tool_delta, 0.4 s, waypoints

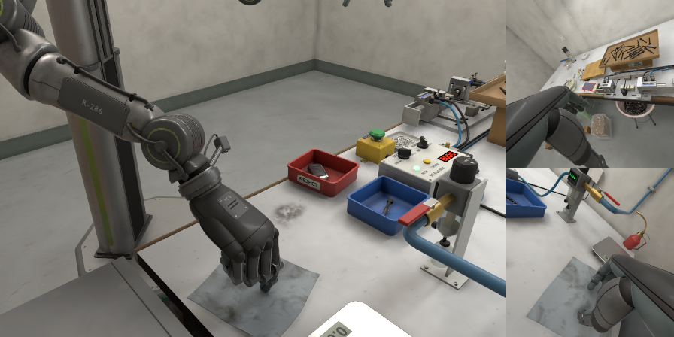R -12 469 481, 0 100 0, 84 0 -55, 25, tips 18 26 148, 18 86 149, 8 51 88, -12 48 78, -26 47 71. L 371 184 1419, 0 100 0, -100 0 8, 114, tips 18 13 147, 25 -124 148, 5 -124 149, -15 -125 145, -33 -123 122. Camera 487, -1 49 87, 100 1 0

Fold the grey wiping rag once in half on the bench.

R530459501500500510501t500501500i500500500m500500500r500500500l500500500 L500500500
